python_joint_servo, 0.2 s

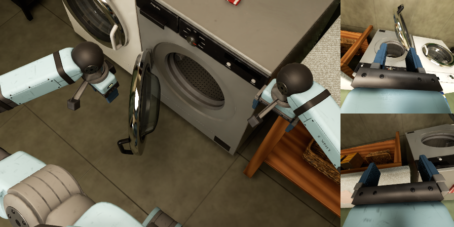R joints 75 4 -75 81 -107 101 -106, 585 80 965, 0 0 -100, 0 100 0, 94. L joints -28 68 28 133 74 -97 29, 354 488 934, 6 -3 -100, 4 100 -3, 47. Torso joints 255. Camera 103 24 1836, 32 28 -91, 65 -76 -1
right.servo_j([1.312, 0.065, -1.312, 1.417, -1.868, 1.761, -1.851])
right.gripper.move(0.094)
left.servo_j([-0.496, 1.186, 0.495, 2.319, 1.295, -1.701, 0.498])
left.gripper.move(0.047)
torso.move(0.255)

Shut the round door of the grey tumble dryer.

left.servo_j([-0.549, 1.096, 0.534, 2.300, 1.225, -1.643, 0.363])
left.gripper.move(0.035)
